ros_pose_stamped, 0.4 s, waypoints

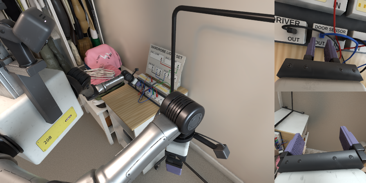R 603 13 496, 0 0 -100, 0 -100 0, 94. L 79 797 82, 28 50 -82, 88 -48 0, 26. Base. Camera 639 -239 937, -38 68 -63, 91 40 -12
right_pose: {position: {x: 0.6032, y: 0.0126, z: 0.4962}, orientation: {x: -1.000, y: 0.000, z: 0.000, w: 0.000}}
right_gripper: {position: 0.0940}
left_pose: {position: {x: 0.0794, y: 0.7971, z: 0.0816}, orientation: {x: -0.821, y: -0.484, z: -0.259, w: 0.154}}
left_gripper: {position: 0.0258}
base: {forward: 0.0000, left: 0.0000, turn_left: 0.000}

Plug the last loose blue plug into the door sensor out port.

right_pose: {position: {x: 0.6033, y: 0.0124, z: 0.4966}, orientation: {x: -1.000, y: 0.000, z: 0.000, w: 0.000}}
left_pose: {position: {x: 0.0730, y: 0.7616, z: 0.1416}, orientation: {x: -0.822, y: -0.485, z: -0.257, w: 0.150}}
base: {forward: 0.0001, left: 0.0000, turn_left: 0.000}
